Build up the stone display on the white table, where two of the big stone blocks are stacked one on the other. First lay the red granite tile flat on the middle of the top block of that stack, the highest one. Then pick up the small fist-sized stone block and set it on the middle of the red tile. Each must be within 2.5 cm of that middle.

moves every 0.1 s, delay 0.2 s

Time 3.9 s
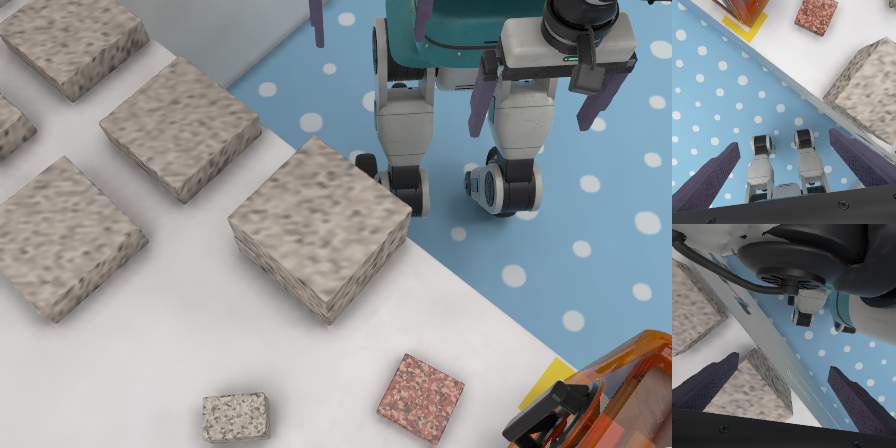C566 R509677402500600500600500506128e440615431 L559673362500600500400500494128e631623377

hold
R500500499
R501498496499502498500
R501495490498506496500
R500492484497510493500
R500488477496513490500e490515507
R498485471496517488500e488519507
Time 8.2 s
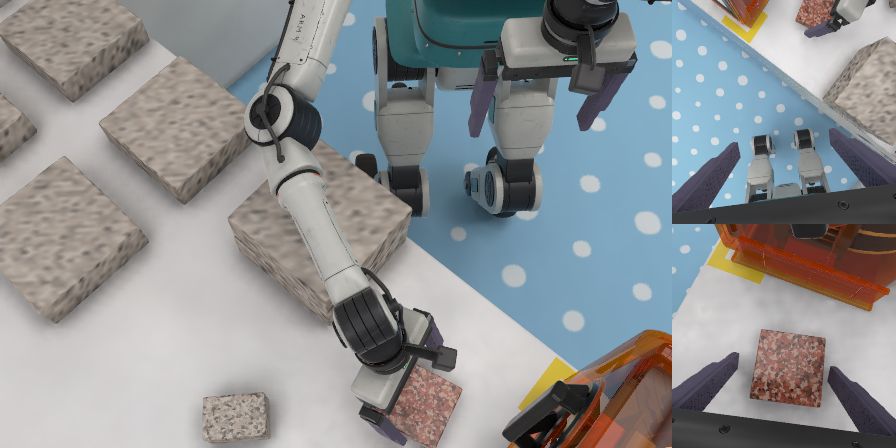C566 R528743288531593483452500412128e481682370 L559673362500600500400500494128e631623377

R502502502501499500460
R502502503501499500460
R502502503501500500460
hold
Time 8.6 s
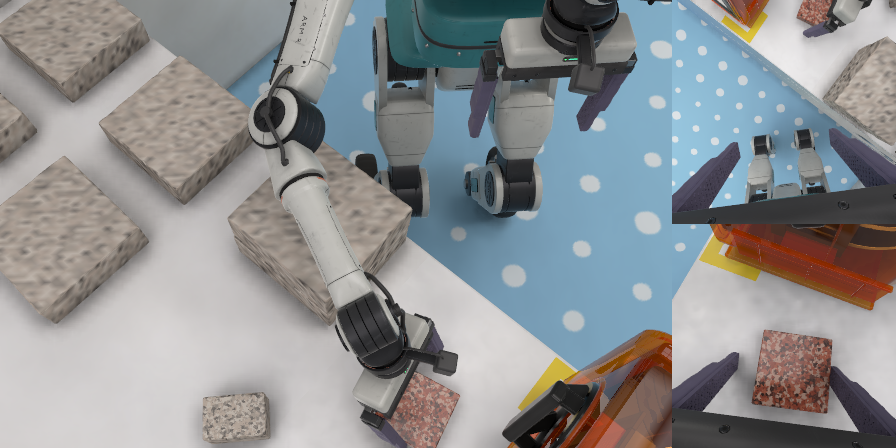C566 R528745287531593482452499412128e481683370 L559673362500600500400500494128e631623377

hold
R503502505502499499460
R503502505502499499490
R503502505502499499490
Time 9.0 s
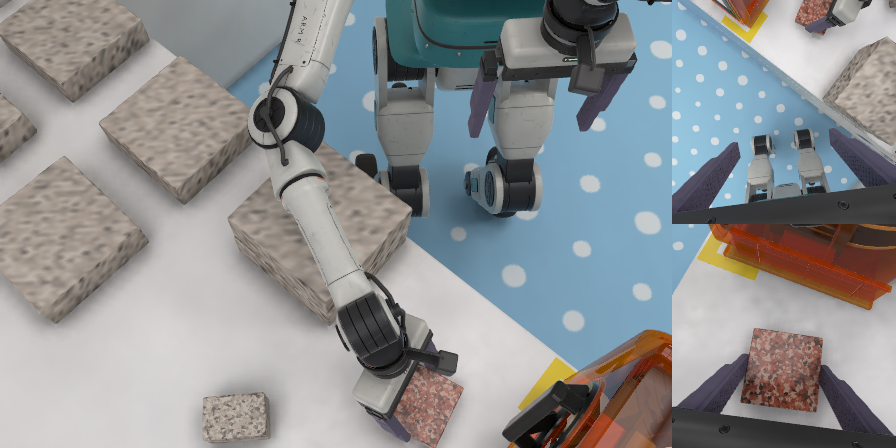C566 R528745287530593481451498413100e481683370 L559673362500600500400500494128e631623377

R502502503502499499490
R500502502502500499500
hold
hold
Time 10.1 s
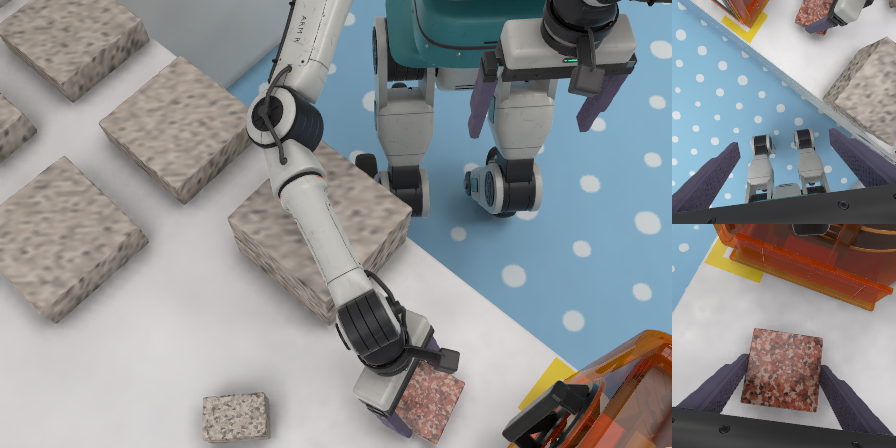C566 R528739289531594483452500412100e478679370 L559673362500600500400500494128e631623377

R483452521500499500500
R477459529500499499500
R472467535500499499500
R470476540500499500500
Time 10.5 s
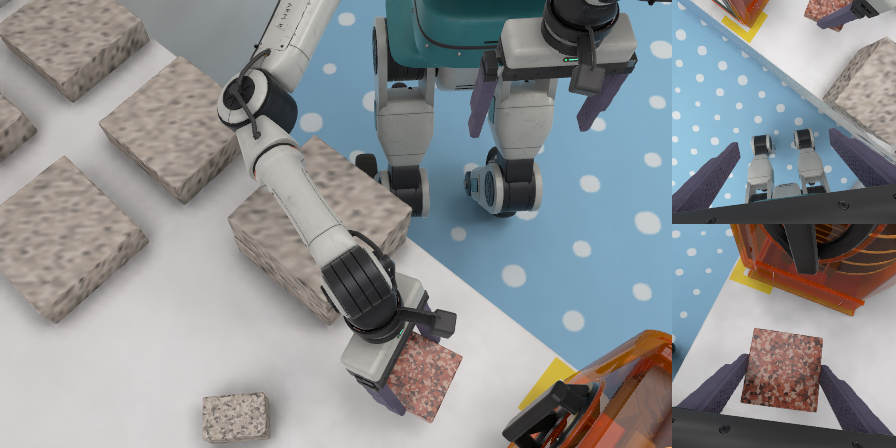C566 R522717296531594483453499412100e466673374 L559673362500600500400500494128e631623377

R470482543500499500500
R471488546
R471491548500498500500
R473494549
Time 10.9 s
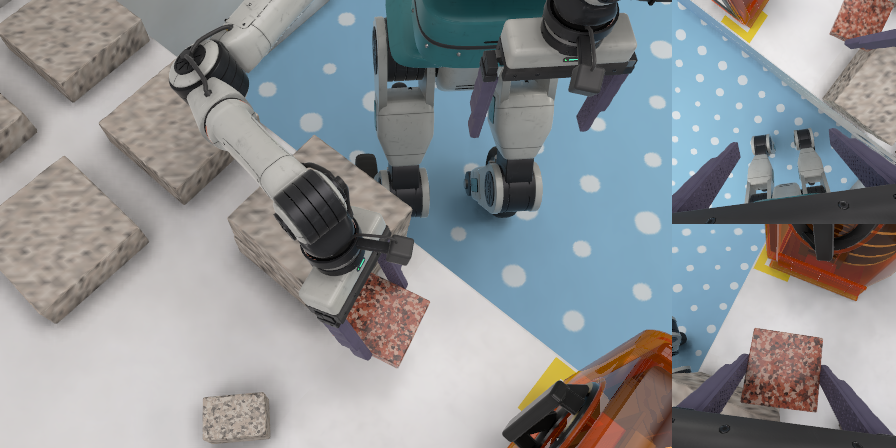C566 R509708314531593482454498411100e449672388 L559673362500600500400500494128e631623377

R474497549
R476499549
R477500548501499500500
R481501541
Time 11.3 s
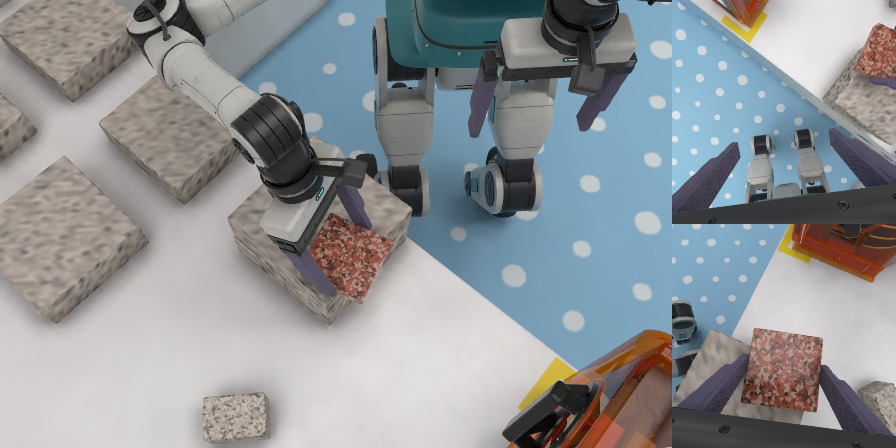C566 R498707336531593482455498411100e434668408 L559673362500600500400500494128e631623377

R486501531500499500500
R493500517
hold
hold
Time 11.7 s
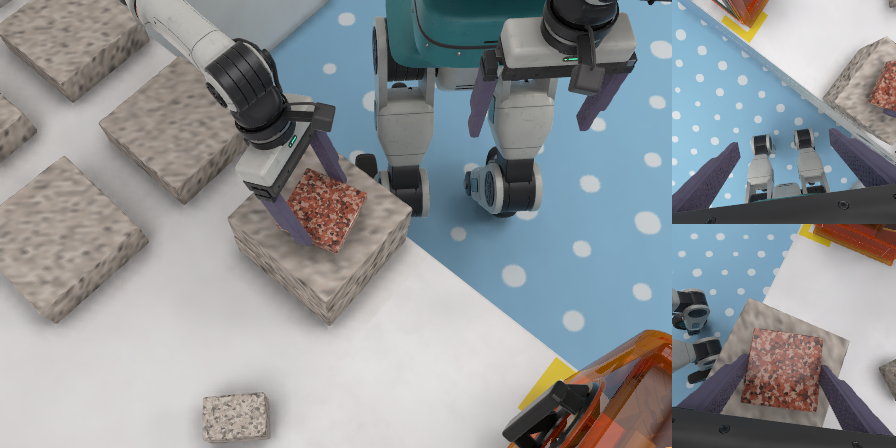C566 R491708352531593483456498410100e428660425 L559673362500600500400500494128e631623377

hold
R499505500
R500512500
R500512501
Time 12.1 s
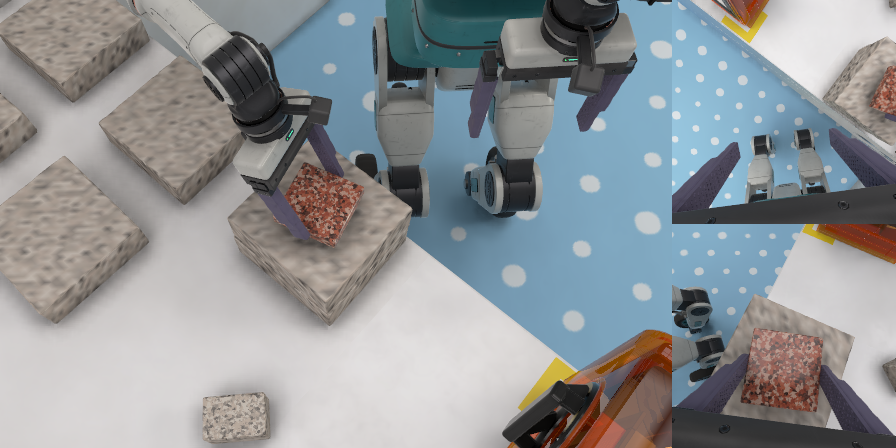C566 R491708352531593483456498410100e428660425 L559673362500600500400500494128e631623377

R500509500500500500528
R500505500
R500501500
hold
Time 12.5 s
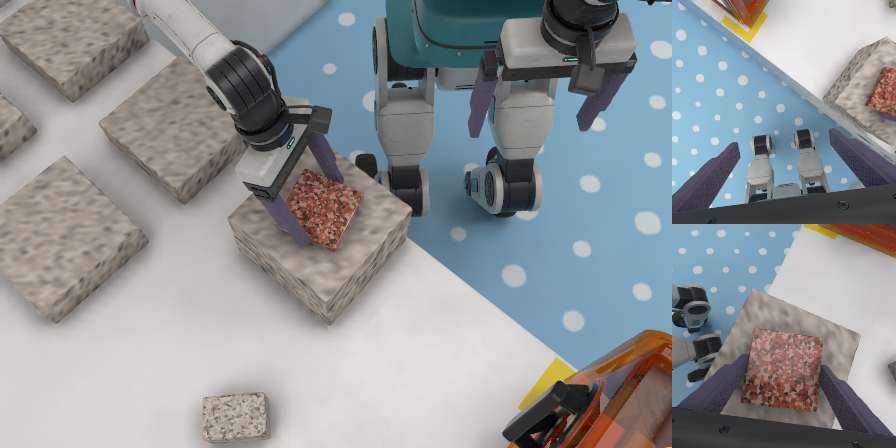C566 R491713352531594483456498410100e428660425 L559673362500600500400500494128e631623377

hold
hold
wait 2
R499484499500501499500
R496467496500503499500
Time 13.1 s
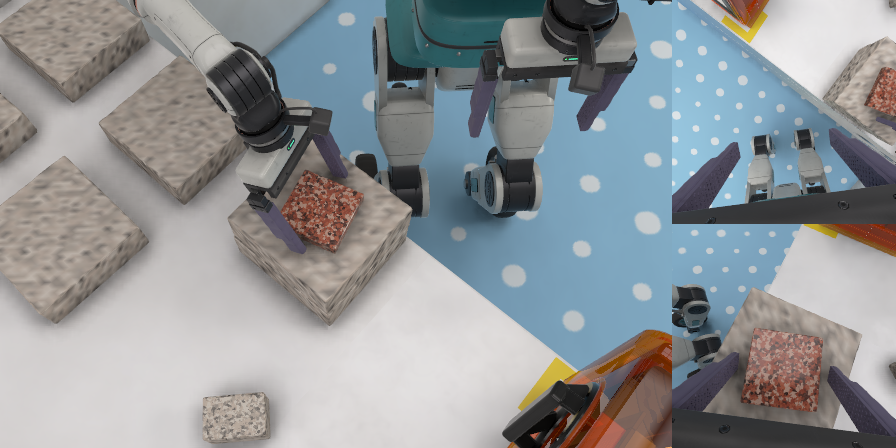C566 R491714352531593483456498410128e428660425 L559673362500600500400500494128e631623377

R490465482500509500500
R484473466500516500500
R481486456500518499500
R479498451500519499500
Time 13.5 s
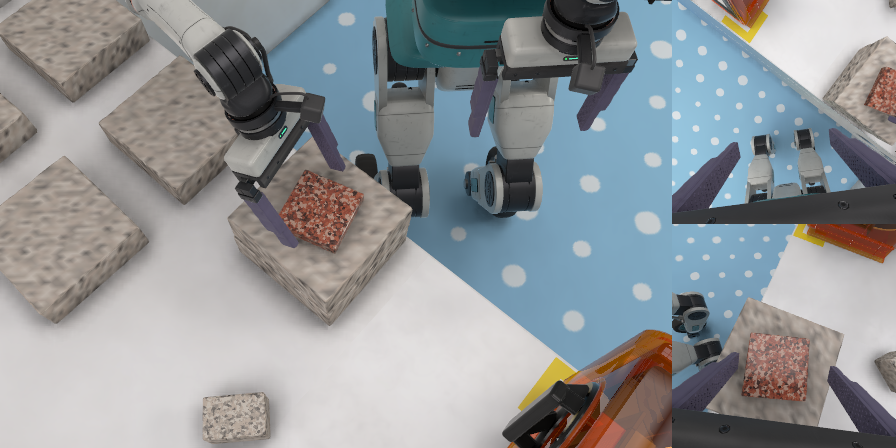C566 R488701346530593479447498415128e430662419 L559673362500600500400500494128e631623377

R479507450499519499500
R479513450499519500500
R479517451499519500500
R479520452499519500500
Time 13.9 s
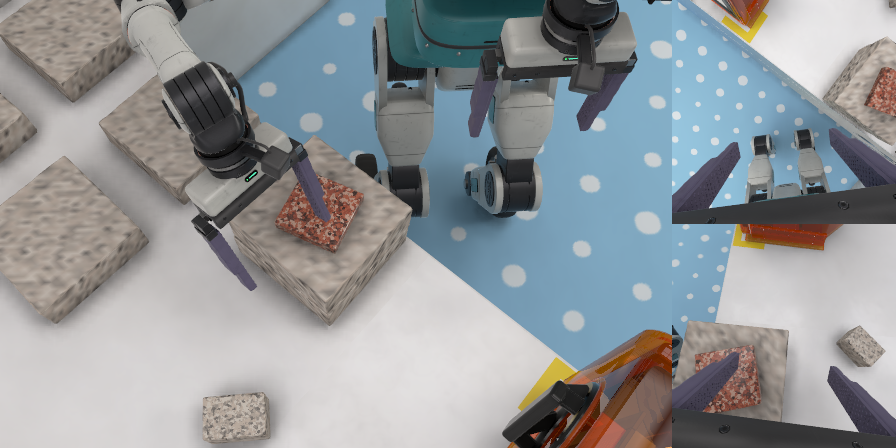C566 R478701325525593472425500434128e435668407 L559673362500600500400500494128e631623377

R479522453498519500500
R480525455498519500500
R480528456498519501500
R480529458498519501500
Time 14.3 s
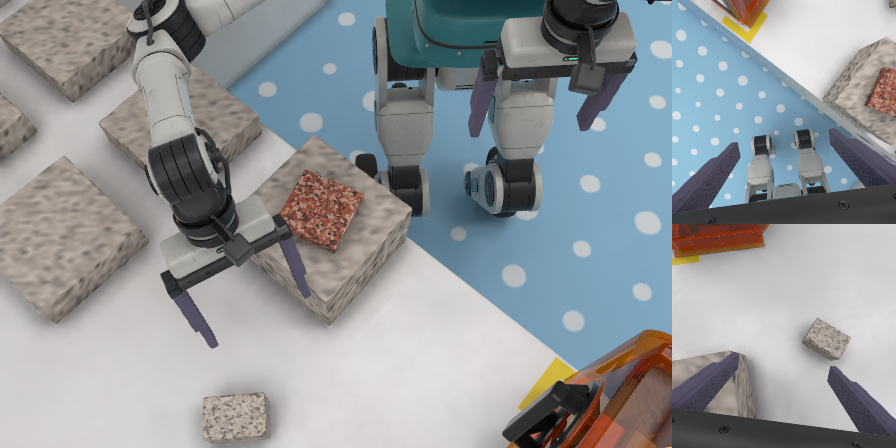C566 R469710305517592466410501457128e442672396 L559673362500600500400500494128e631623377

R482528463498519501500
R485524470498517501500
R492514482498511501500
hold
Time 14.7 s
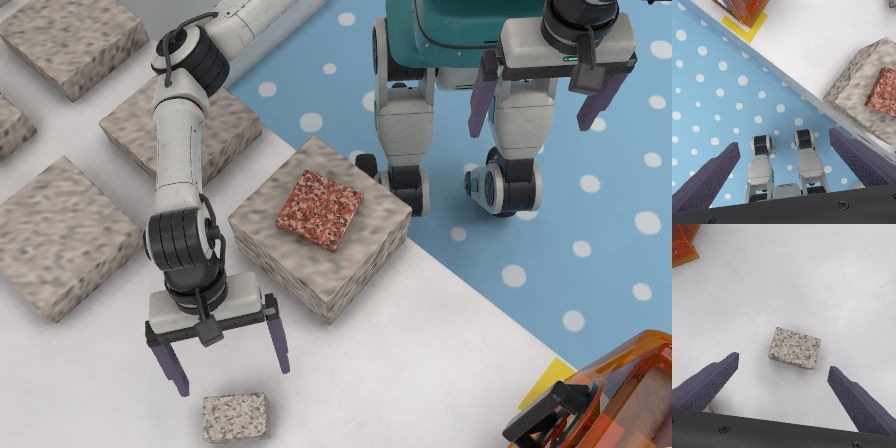C566 R461722288507592462401501484128e451675386 L559673362500600500400500494128e631623377

hold
R499501500
R499503499
R500512495
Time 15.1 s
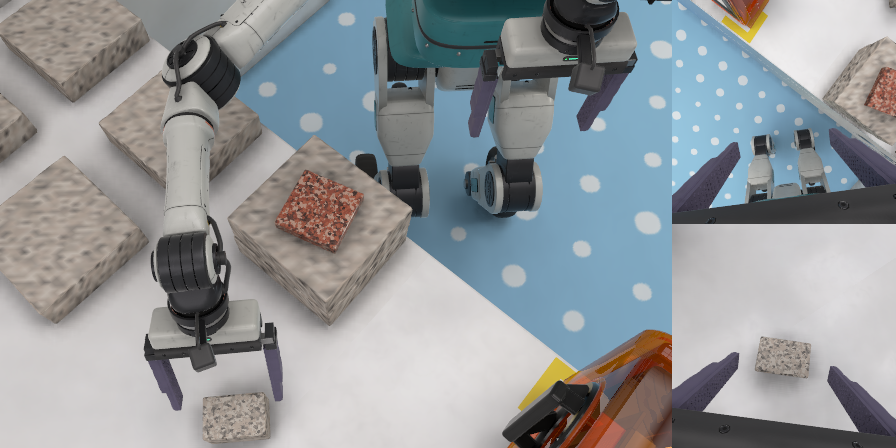C566 R460724285504592460400500491128e451675386 L559673362500600500400500494128e631623377

R502522491
R503529489
R501530489
R501524492
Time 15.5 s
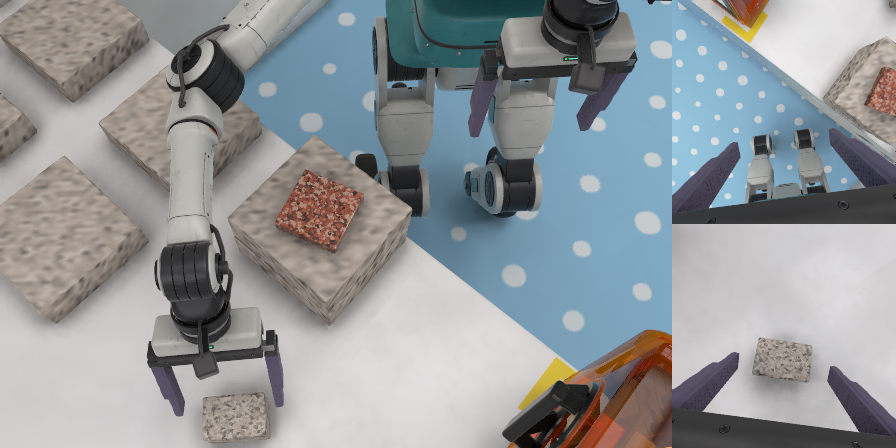C566 R460729283504592460400500491128e453677384 L559673362500600500400500494128e631623377

R501517494
R500509496499500500500
hold
hold
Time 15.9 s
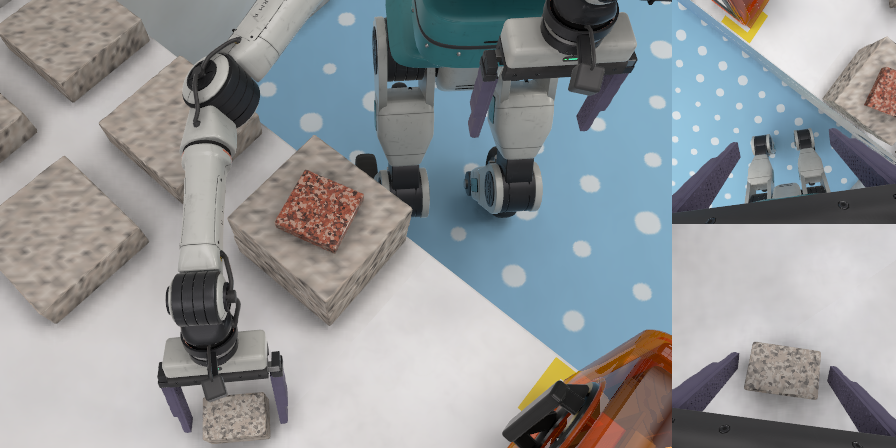C566 R460740279504592460400500491128e459680381 L559673362500600500400500494128e631623377

R500499500500500500460
R500500500500500500460
R500501500500500500460
hold
hold
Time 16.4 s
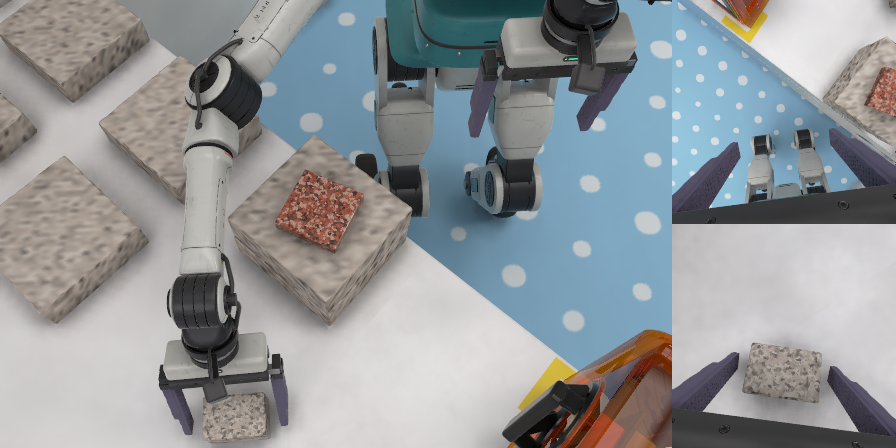C566 R460741279504591460400500491128e459680381 L559673362500600500400500494128e631623377

R500500500500500500460
R500500500500500500460
R500500500500500500490
R500500500500500500490
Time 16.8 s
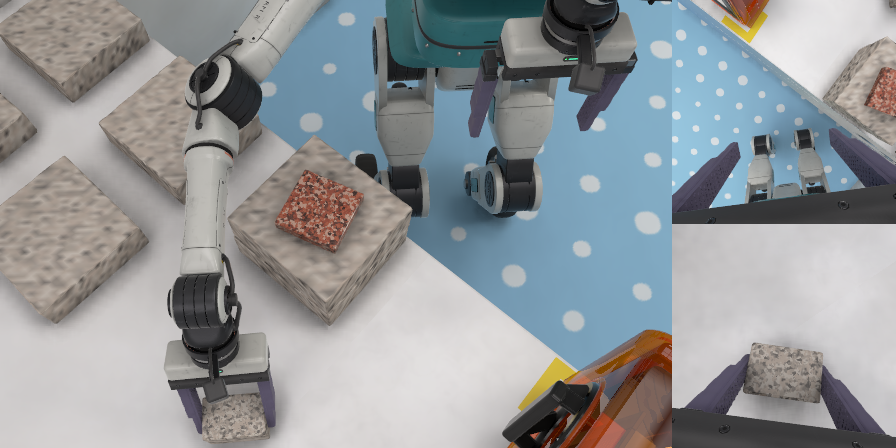C566 R460741279504591460400500491090e459680381 L559673362500600500400500494128e631623377

R500500500500500500490
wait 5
R500487501
R501473503500499500500
R504455506499497500500
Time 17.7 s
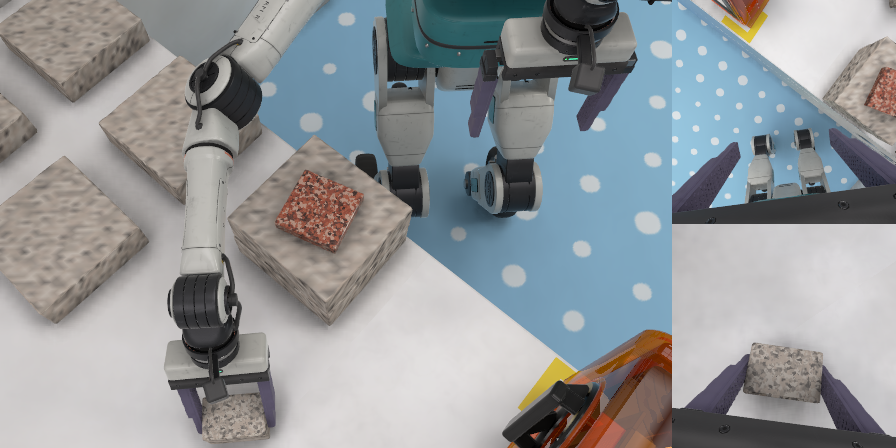C566 R460740280503592460400500491090e458680382 L559673362500600500400500494128e631623377

R509445513499495500500
R511446522499495500500
R514452530499495499500
R517459537500495499500
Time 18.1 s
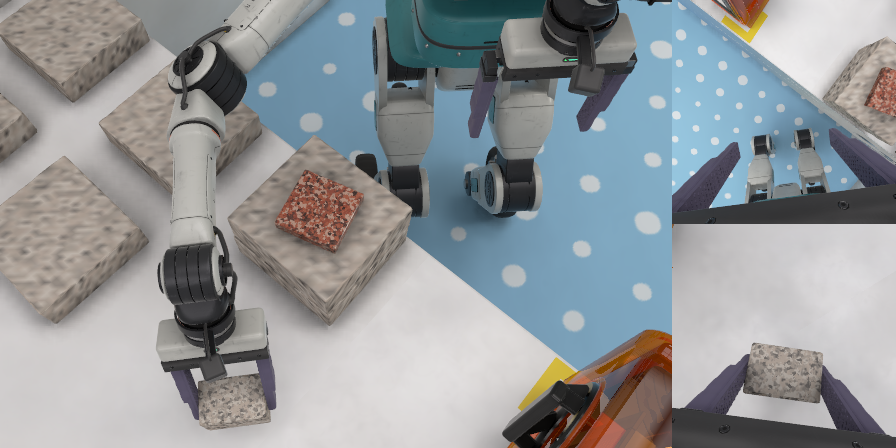C566 R463720285505592460401499485090e451674385 L559673362500600500400500494128e631623377

R520465542500495499500
R522472546500494499500
R521476548500494500500
R521480549500495500500
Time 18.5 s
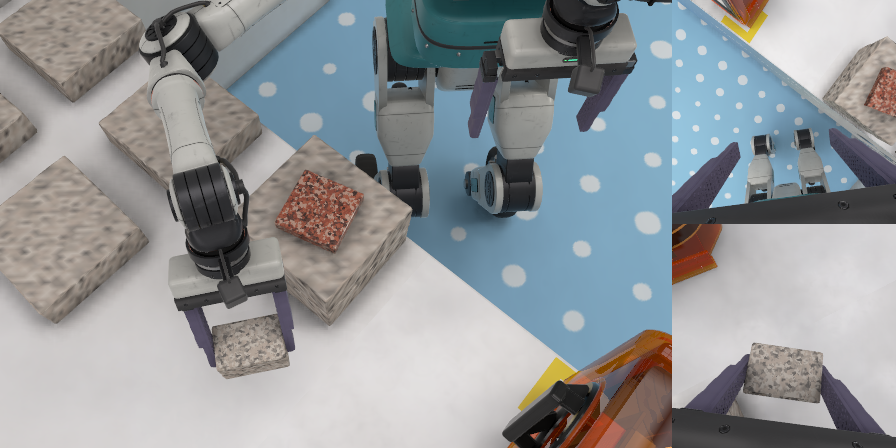C566 R472706303509591460403500477090e442671396 L559673362500600500400500494128e631623377

R522484551500495499500
R521487552500494499500
R520490552500494500500
R520492552500495500500
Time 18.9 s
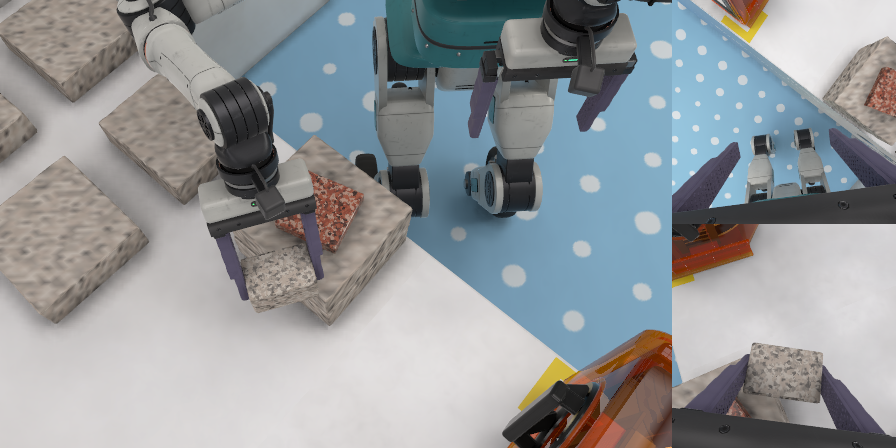C566 R481700325512591461405500469090e434667409 L559673362500600500400500494128e631623377

R519494550501495499500
R516496543501494499500
R512497532500495500500
R506498518500497500500
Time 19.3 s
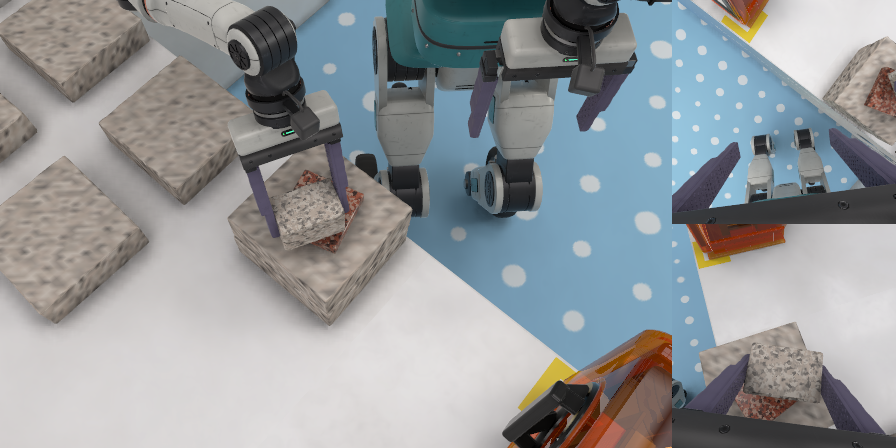C566 R490699346515591463408500462090e429660422 L559673362500600500400500494128e631623377

hold
R500497500
hold
hold
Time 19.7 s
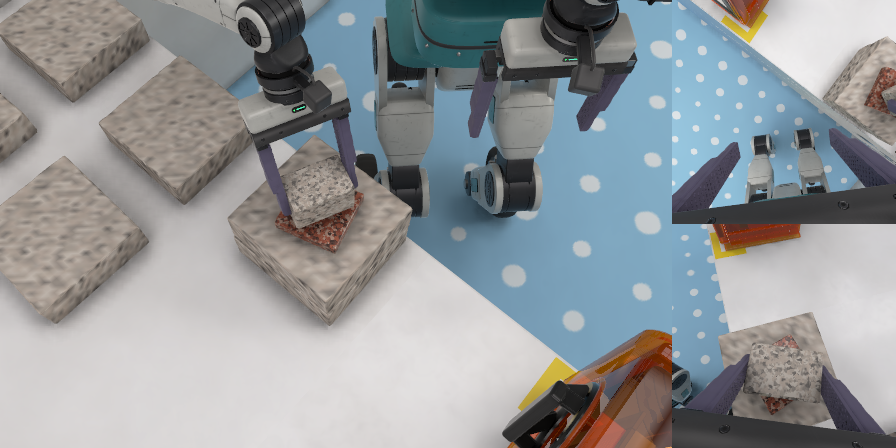C566 R491699351516592463409500459090e428658425 L559673362500600500400500494128e631623377

hold
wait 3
R500503501
R500510501
R500511501
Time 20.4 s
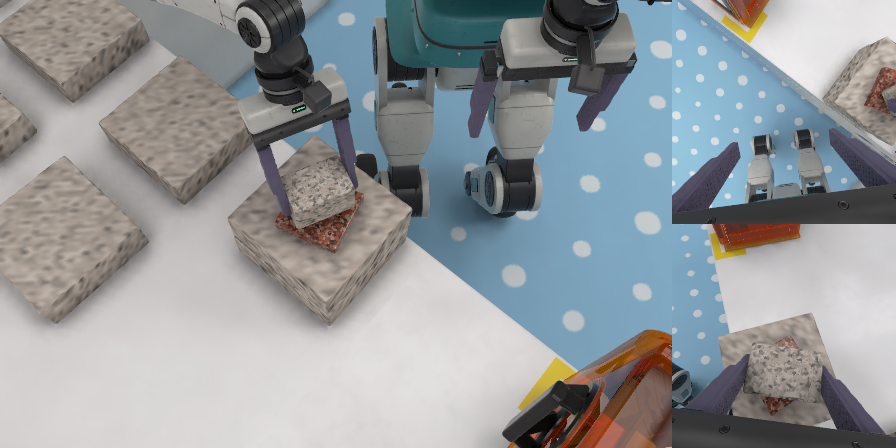C566 R491699350516591463409500459090e428658425 L559673362500600500400500494128e631623377

R501509500500500500530
R500504500
hold
R500501502
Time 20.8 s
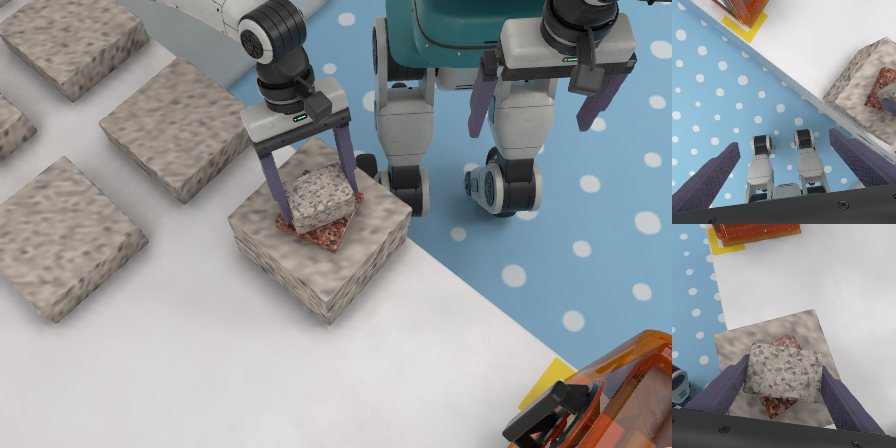C566 R491704350516591463409500459091e428658427 L559673362500600500400500494128e631623377

hold
R500501500
hold
hold
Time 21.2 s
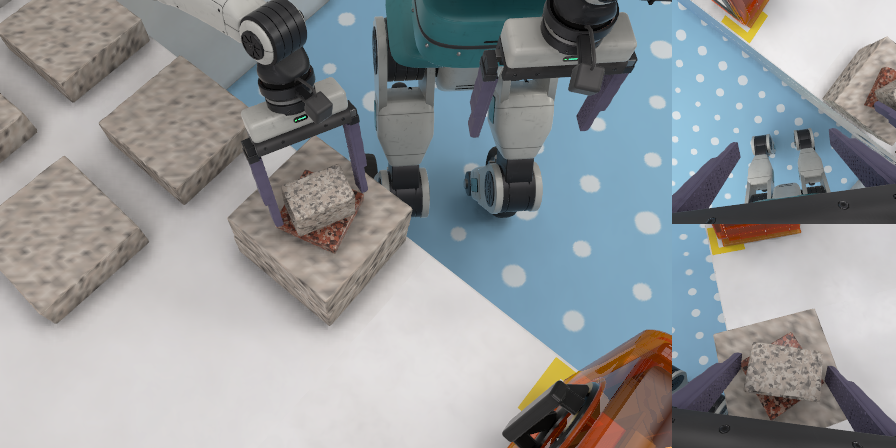C566 R491704350516591463409500459120e428658427 L559673362500600500400500494128e631623377

R499483504500500500508
R497466507
R496455509
R496450509
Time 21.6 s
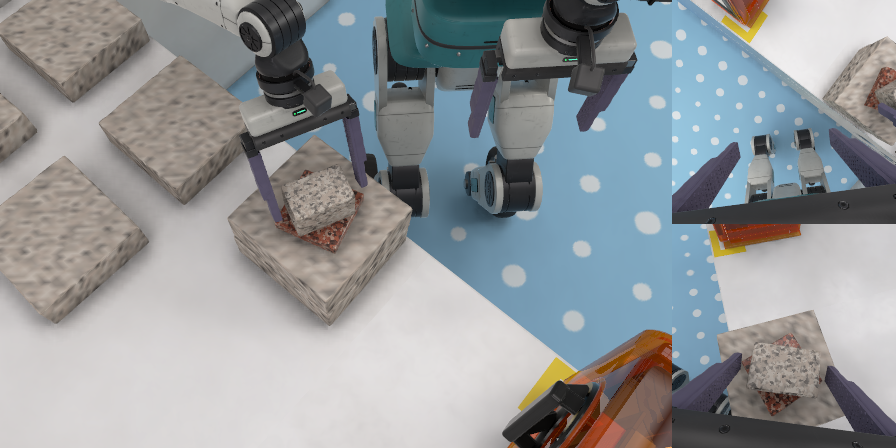C566 R491697352516591463409500459126e428657427 L559673362500600500400500494128e631623377

R496453508
R496461507
R498478505
hold
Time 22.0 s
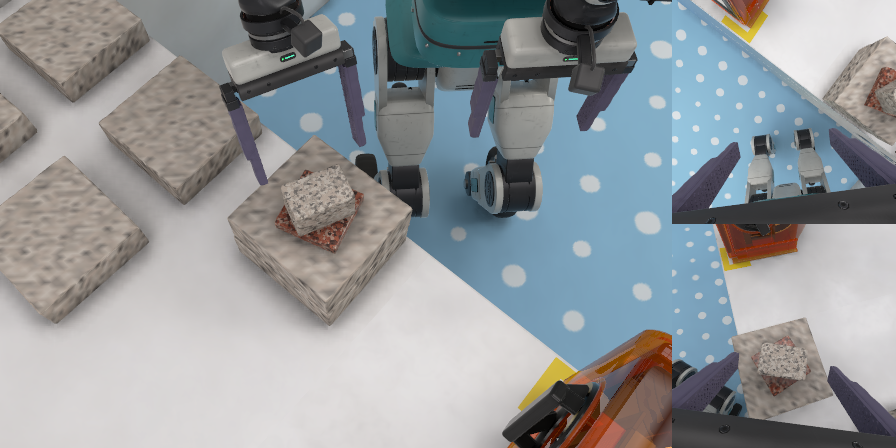C566 R489677356516591463409500459128e430658419 L559673362500600500400500494128e631623377

R500500500
hold
hold
hold
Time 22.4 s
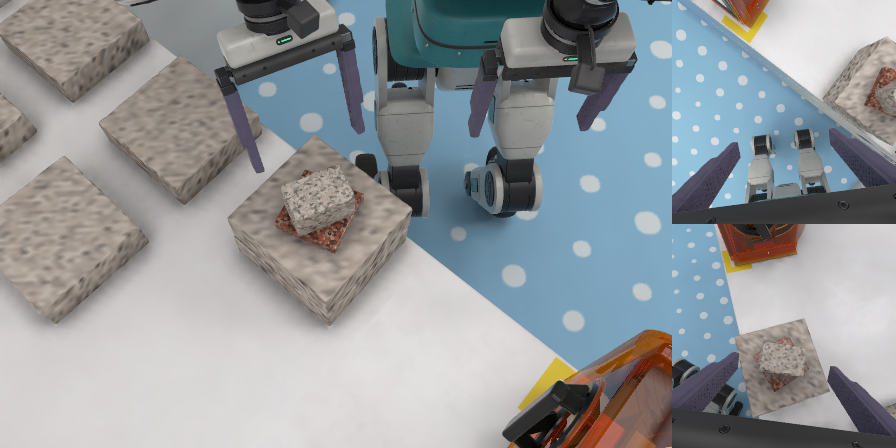C566 R489675356516591463409500459128e430658417 L559673362500600500400500494128e631623377

R500500499
R500501499
hold
hold
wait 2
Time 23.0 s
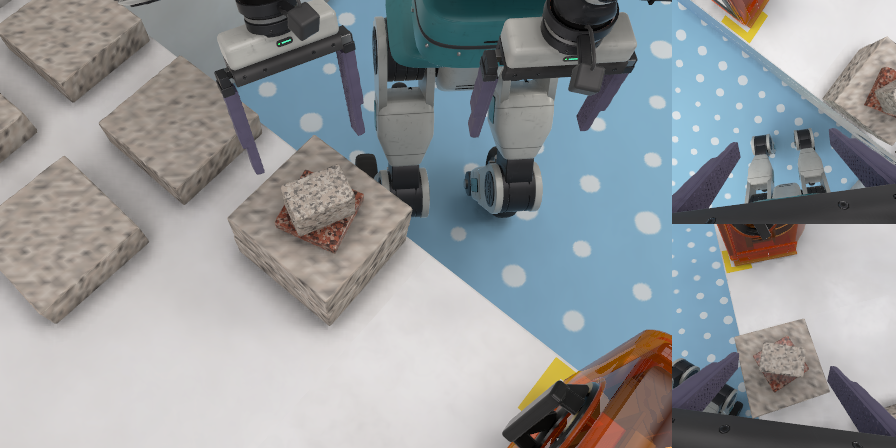C566 R489675356516591463409500459128e430659417 L559673362500600500400500494128e631623377

hold
hold
hold
hold
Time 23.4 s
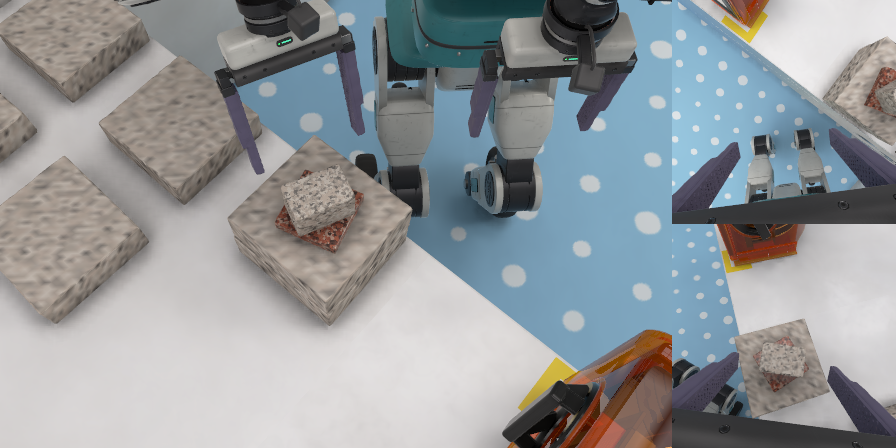C566 R489675356516591463409500459128e430659417 L559673362500600500400500494128e631623377

hold
hold
hold
hold
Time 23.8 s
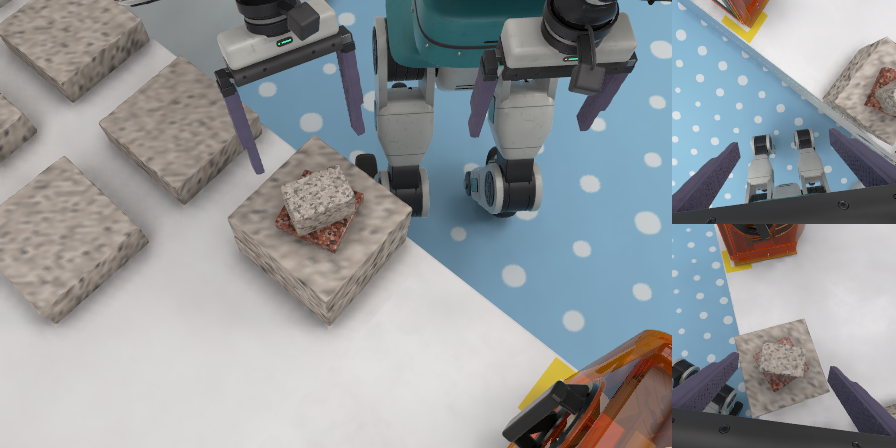C566 R489675356516591463409500459128e430659417 L559673362500600500400500494128e631623377

done
